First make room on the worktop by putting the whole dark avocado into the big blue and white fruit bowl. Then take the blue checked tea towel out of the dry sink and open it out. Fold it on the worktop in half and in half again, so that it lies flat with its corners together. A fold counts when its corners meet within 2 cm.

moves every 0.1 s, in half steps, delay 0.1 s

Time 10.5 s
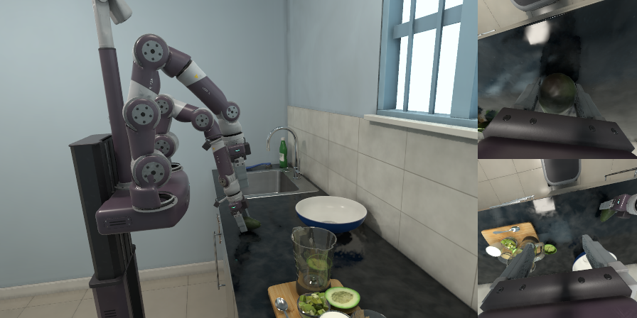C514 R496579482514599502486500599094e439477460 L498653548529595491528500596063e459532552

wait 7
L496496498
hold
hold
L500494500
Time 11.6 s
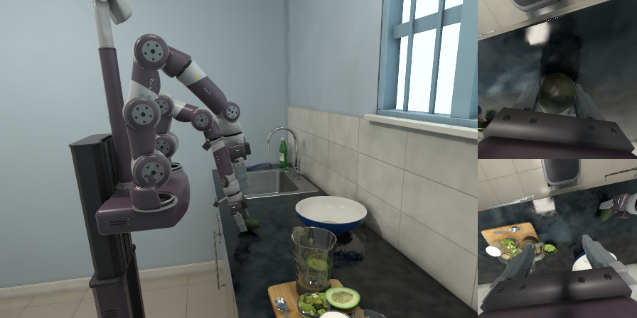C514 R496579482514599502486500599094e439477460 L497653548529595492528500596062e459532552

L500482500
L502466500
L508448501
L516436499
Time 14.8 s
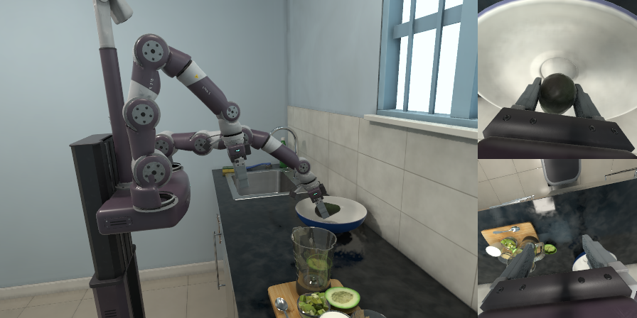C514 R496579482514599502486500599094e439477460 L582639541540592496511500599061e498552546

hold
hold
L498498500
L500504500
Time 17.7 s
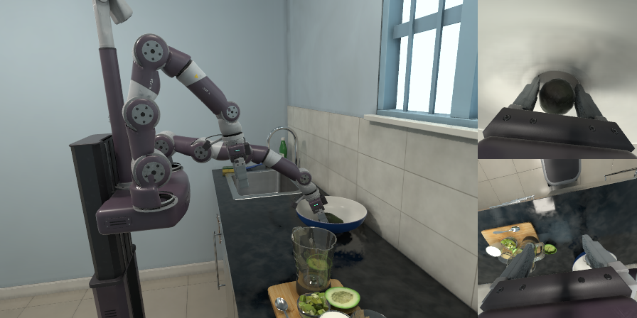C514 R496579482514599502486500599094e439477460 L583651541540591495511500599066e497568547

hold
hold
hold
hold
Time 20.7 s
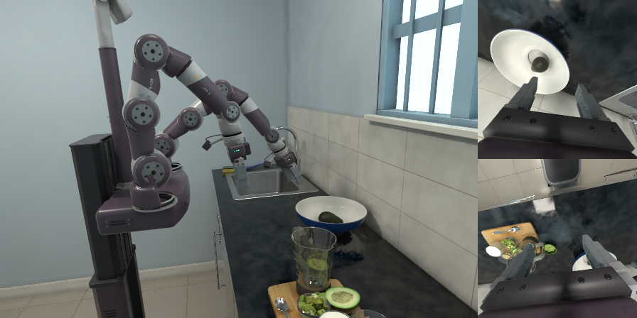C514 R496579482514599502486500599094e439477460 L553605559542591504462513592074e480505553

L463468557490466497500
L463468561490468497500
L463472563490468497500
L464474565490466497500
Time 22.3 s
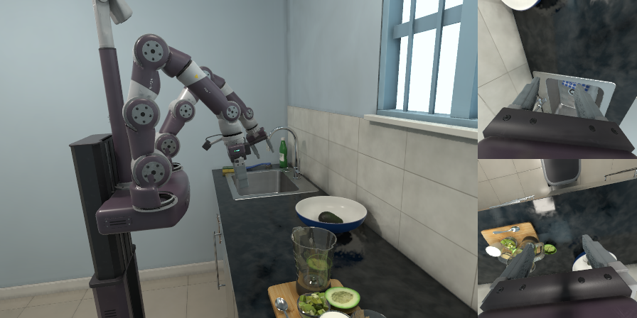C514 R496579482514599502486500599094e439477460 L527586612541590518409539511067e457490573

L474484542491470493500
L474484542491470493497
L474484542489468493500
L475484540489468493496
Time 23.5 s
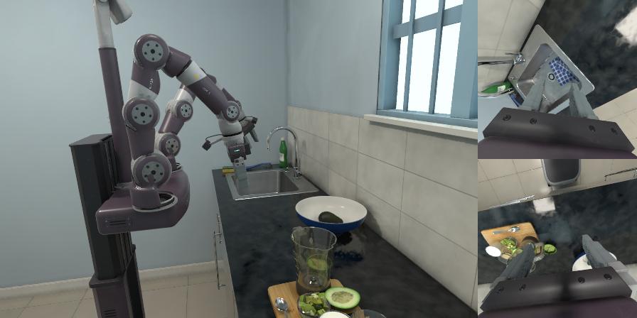C514 R496579482514599502486500599094e439477460 L513578640540588524434546440048e449490583

L491494515496484496500
L493496509498488498500
hold
hold
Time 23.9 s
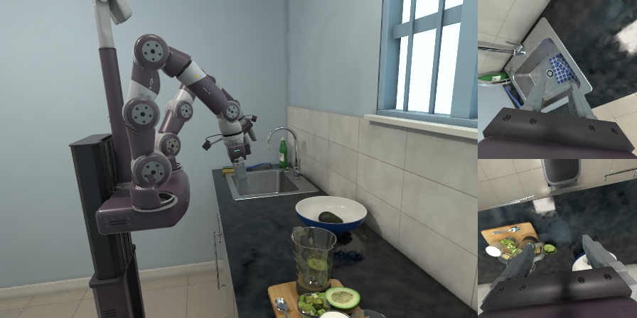C514 R496579482514599502486500599094e439477460 L511578643539588525443545432045e449490584

hold
hold
hold
L498496496
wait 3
R498502498 L498500496
R498510498e500510500 L498508496e498510500
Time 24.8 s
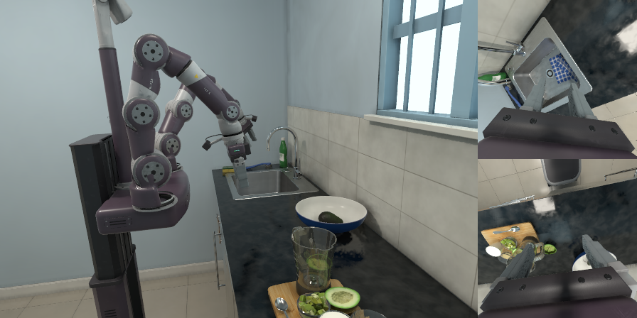C514 R496579482514599502486500599094e439477460 L511578643539588526442545432045e449490584

R498520498e498522500 L498518498e498522500
R498526498e498530500 L496526498e498530500
R498534498e500536500 L496534498e498536500
R498544498e502542500 L498542498e500542502
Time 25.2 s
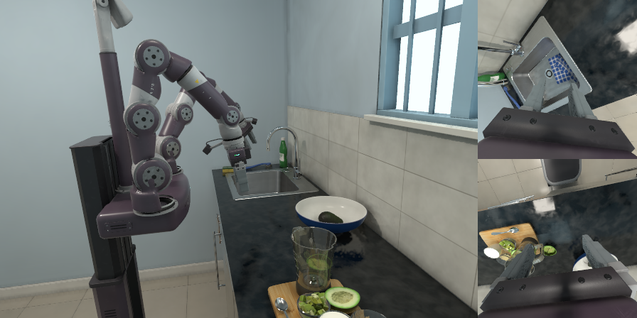C514 R496583482514599502486500599094e440481460 L511582643539588526442545432045e449494584

R498550498e506544502 L498550498e504546504
R498548498e504542502 L498546498e502544502
R498540498e500540500 L498538498e500540500
R496538496e498540500 L498536498e500540500
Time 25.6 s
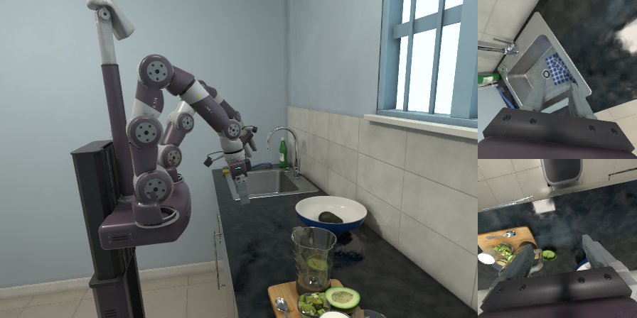C514 R496594482514599502486500599094e441491461 L511593643539588526442545432045e449504585

R496538496e500540500 L498536498e500540500
R498540498e502540500 L498538496e500540500
R498538498e500540500 L498538496e500540500
R498540498e500540500 L498538498e500540500
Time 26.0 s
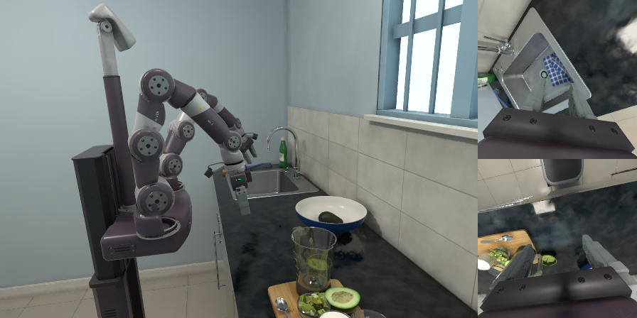C514 R496603482514599502486500599094e441500461 L511602643539588526442545432045e449513585

R498538498e500540500 L498536498e500540500
R498540498e500542500 L498538498e500542500
R498538498e498542500 L498536498e498542500
R498538498e498542500 L498538498e498542500
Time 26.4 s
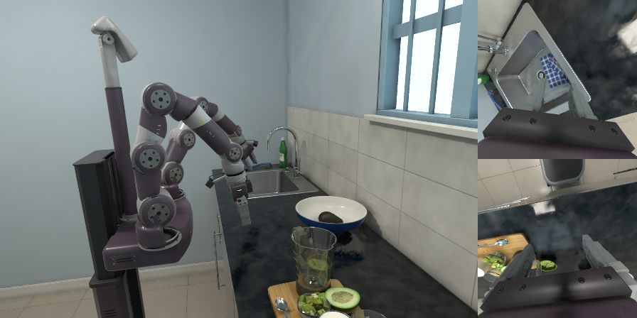C514 R496612482514599502486500599094e441509461 L511611643539588526442545432045e449522585

R498542498e500542500 L498540498e500542500
R498540498e500542500 L498538498e500540500
R498538498e500540500 L498538498e500540500
R498538498e498540500 L498538498e500540500
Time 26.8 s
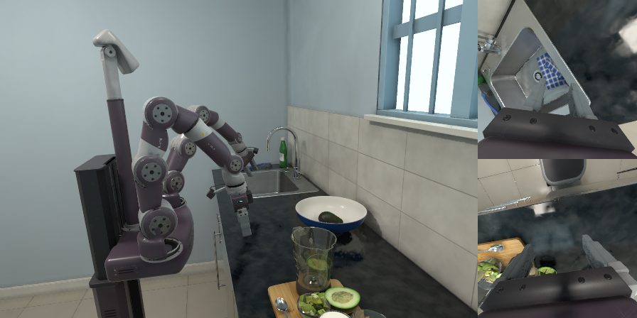C514 R496621482514599502486500599094e441518461 L511620643539588526442545432045e449532584

R498540498e500540500 L498536498e500540500
R496540498e500542500 L496538498e500542500
R498540498e498542500 L498538498e500542500
R498538498e498540500 L498536498e500540500
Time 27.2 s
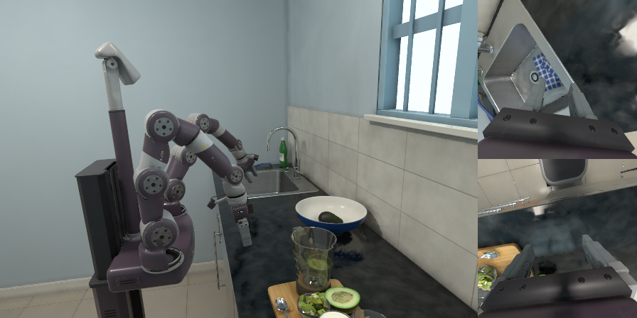C514 R496631482514599502486500599094e441527461 L511629643539588526442545432045e449541585

R498538498e498540500 L498538498e500540500
R498534498e496540498 L498534498e498540500
R498526498e492538497 L498524498e496536496
R498518498e494526498 L498514498e496524498
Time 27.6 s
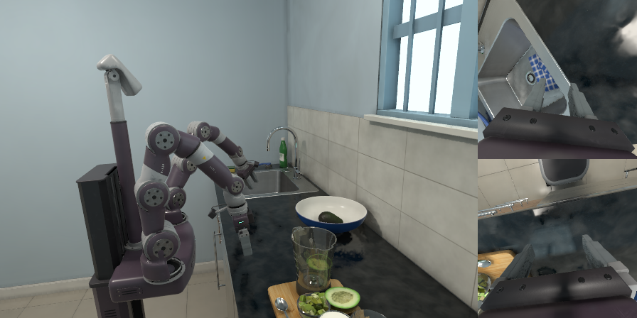C514 R496639482514599502486500599094e440536460 L511638643539588526442545432045e449550584

L498504498e498510500
L498500498
hold
hold
L498500504496496498500
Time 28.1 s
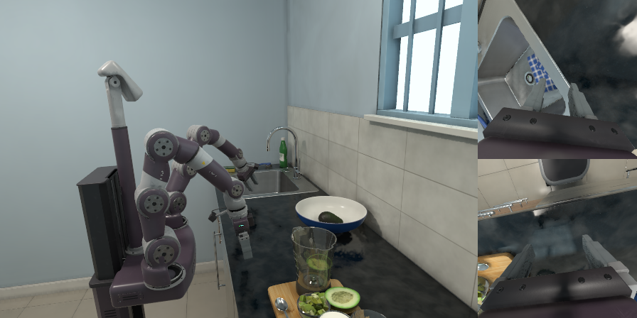C514 R496641482514599502486500599094e439540460 L511640643539588526442545432045e449553584

L497500510494490496500
R498500498 L501498518492486495500
L502498524488482495500
L503502532485476493500
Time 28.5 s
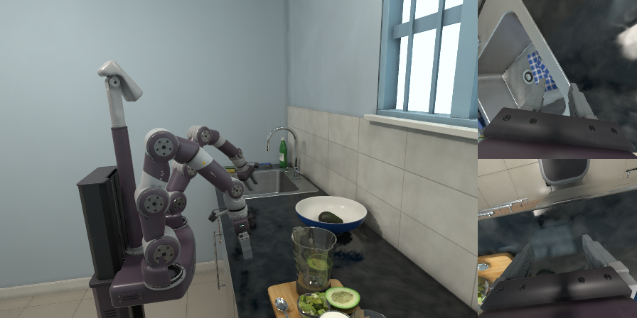C514 R496641482514599502486500599094e439540460 L511640645539589524448543426045e449554586

L505504539483470491500
L507504541481468490500
L507506541481470490500
L507508539483470491500
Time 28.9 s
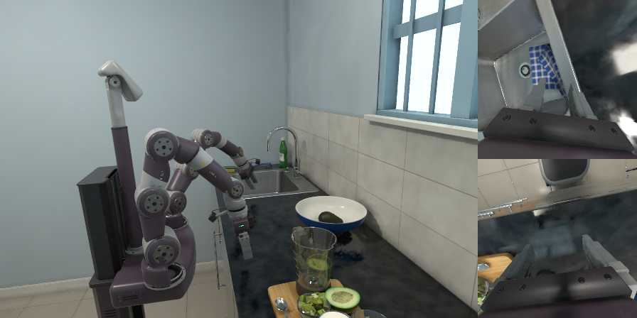C514 R496641482514599502486500599094e439540460 L513641654540589520468534412045e451559593

L507508539483470491500
L507510539483470491500
L506516543483470491503
L508524543480470494500
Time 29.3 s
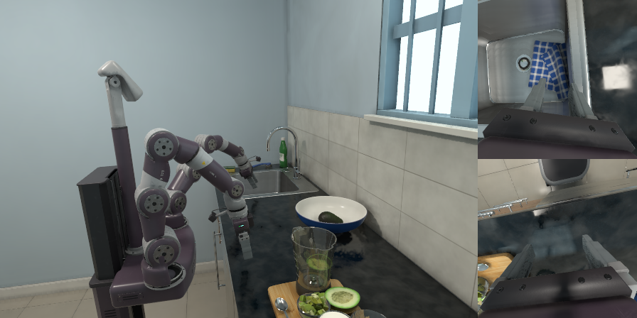C514 R496641482514599502486500599094e439540460 L515644663541590517492522403045e453567600

L508534543480470496495
L507542539482474499500
L505546531486480499500
L504536518490486499497
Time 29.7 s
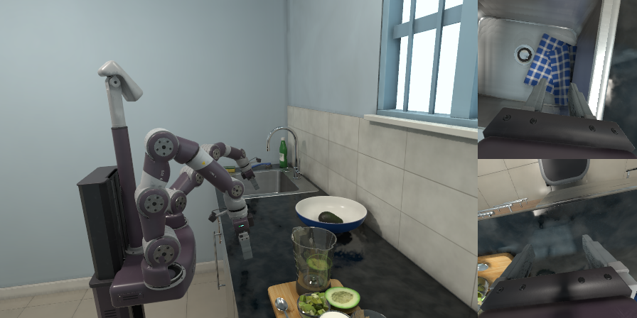C514 R496641482514599502486500599094e439540460 L517652673540591511514506401043e457582610

L501518506
hold
hold
hold
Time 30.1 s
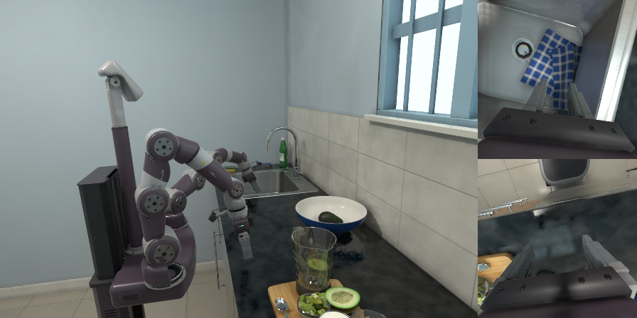C514 R496641482514599502486500599094e439540460 L517657675540591509520501402040e458590613

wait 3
L498498498
L498502498
L500506496498498500503
L500508496
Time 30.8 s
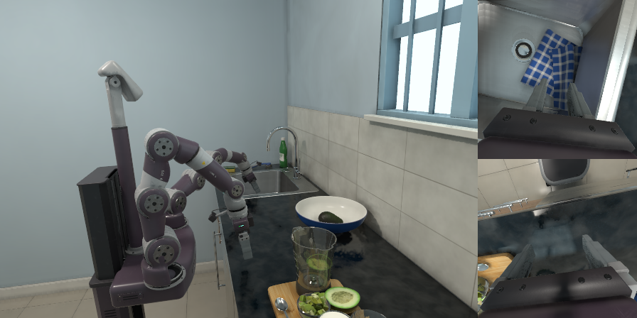C514 R496641482514599502486500599094e439540460 L517658675540591510520502402040e458590613

L500508496498500498496
L500508494498500498494
L498508496
L498508496
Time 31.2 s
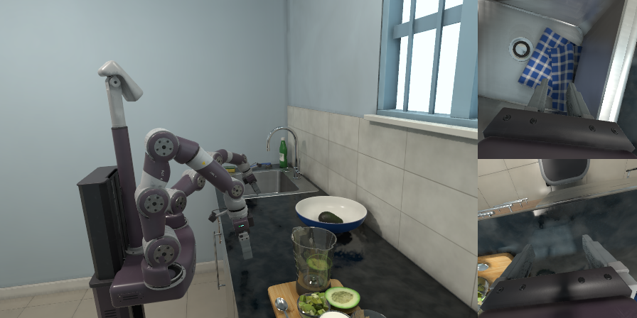C514 R496641482514599502486500599094e439540460 L518660675540591508521500402037e458591613

L498510496
L500510496498500500500
L500508496
L498508496498500498500
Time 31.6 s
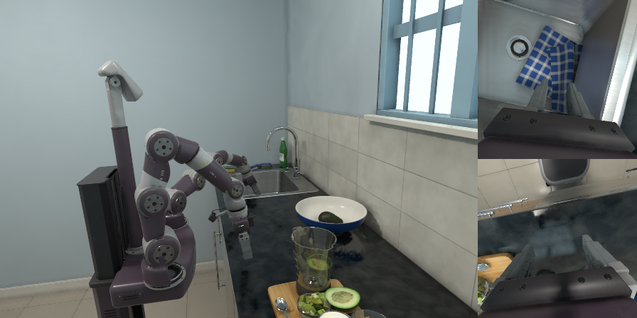C514 R496641482514599502486500599094e439540460 L518663675540591508521499402037e458592614

L498508496
L500508496
L500508496498498500500
L498508496498498500503
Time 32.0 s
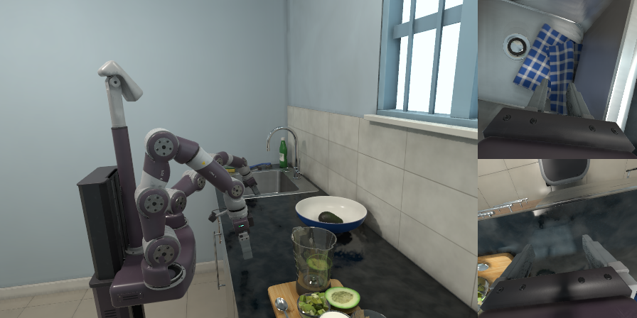C514 R496641482514599502486500599094e439540460 L518665674541591507521498402037e459593614

L498508498
L500508498500500498495
L500508496498500498500
L498508496
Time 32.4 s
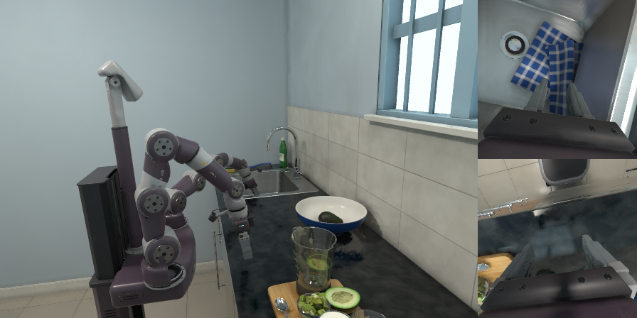C514 R496641482514599502486500599094e439540460 L518668674542591506522497402035e459595615

L498508498
L500508496498500500500
L500506496
L500506498498500500503
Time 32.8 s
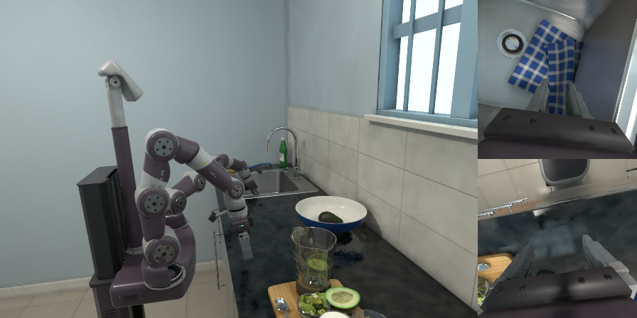C514 R496641482514599502486500599094e439540460 L519670674542591505522495403035e459597615

L498508498
L498508496500498498496
L498508496
L498508496500500500500
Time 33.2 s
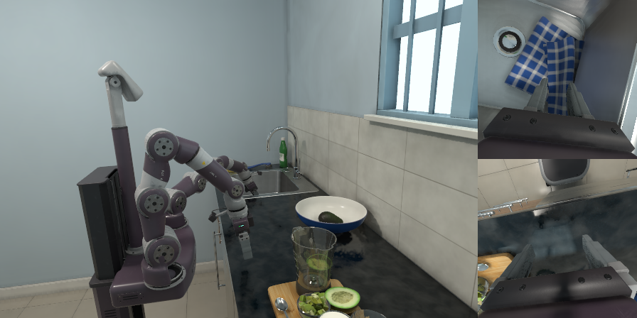C514 R496641482514599502486500599094e439540460 L519673673542591504522494403034e459598616

L498510498
L498508498
L498508498
L498508498
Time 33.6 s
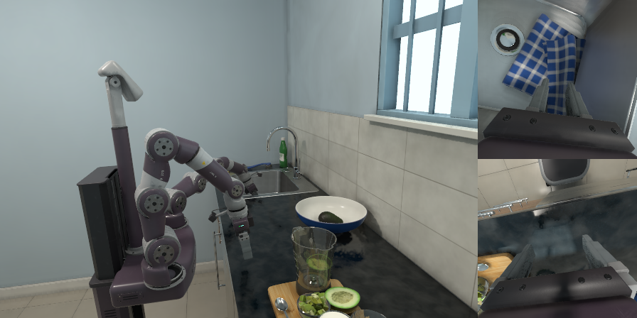C514 R496641482514599502486500599094e439540460 L519675673542591504522494403034e459600616

L500508496
L500508496
L498508496
L498508498
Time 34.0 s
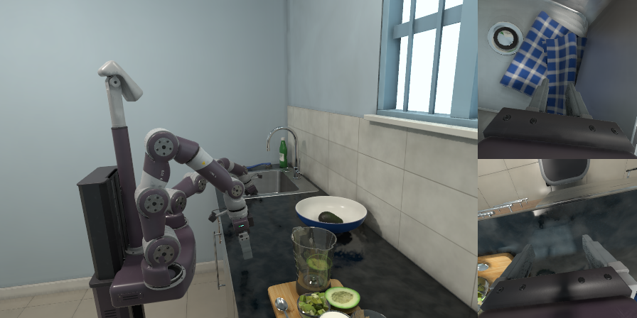C514 R496641482514599502486500599094e439540460 L519678673542591504522494403034e460601616

L498508498
L498508498
L498508498
L500508498
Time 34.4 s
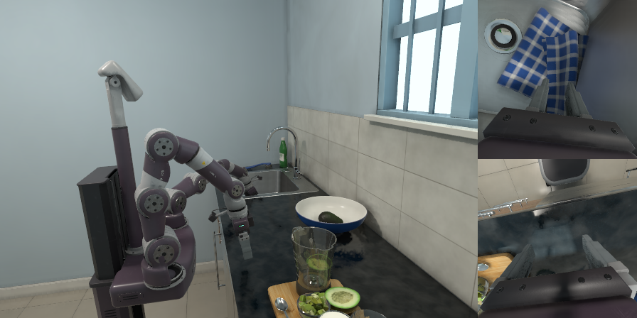C514 R496641482514599502486500599094e439540460 L519680673542591504522494403034e460602616

L500508496
L498508496
L498508496
L498508498
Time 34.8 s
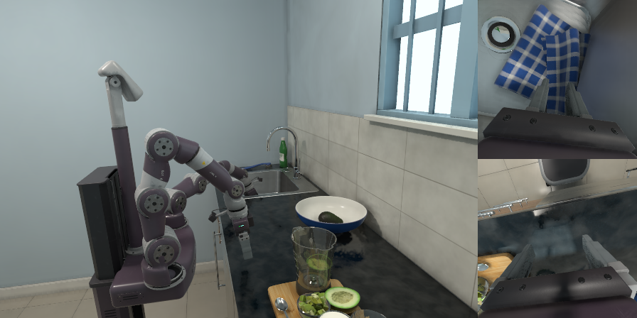C514 R496641482514599502486500599094e439540460 L519683673542591504522494403034e460604616

L500508498
L500508498
L498508498
L498508496
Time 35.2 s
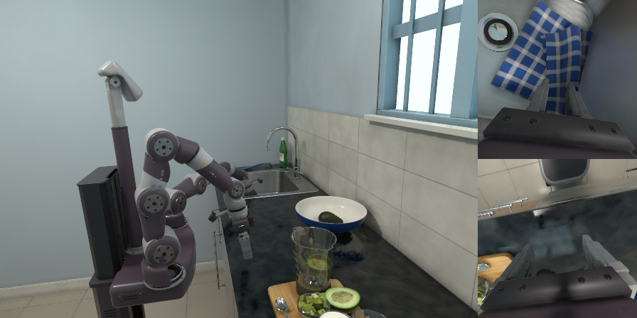C514 R496641482514599502486500599094e439540460 L519685673542591504522494403034e460606617

L498508496
L500508498
L500508498
L498508498
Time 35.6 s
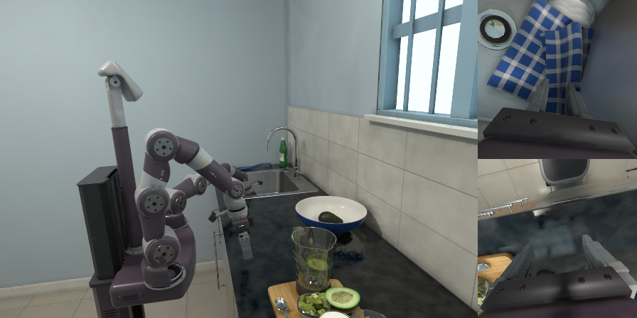C514 R496641482514599502486500599094e439540460 L519688672542591504522494403034e461607617

L498508498
L498508498
L498506496
hold
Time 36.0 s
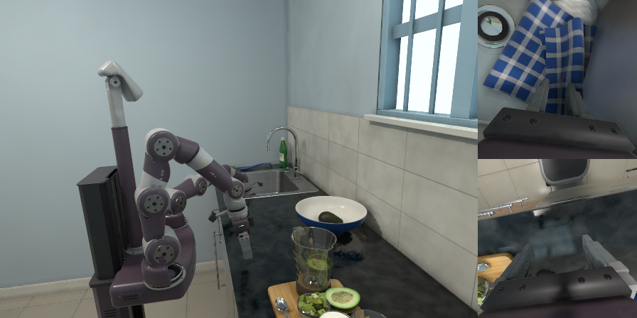C514 R496641482514599502486500599094e439540460 L519690672542591504522494403034e461609617

hold
hold
L500498498
L500502498
L500506498
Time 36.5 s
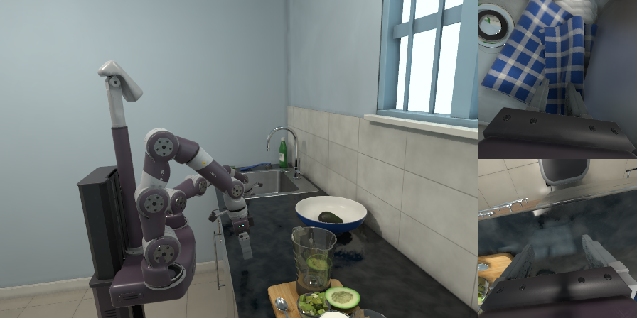C514 R496641482514599502486500599094e439540460 L519691672542591504522494403034e461609617

L500506496
L500506496
L498508496
L499510494
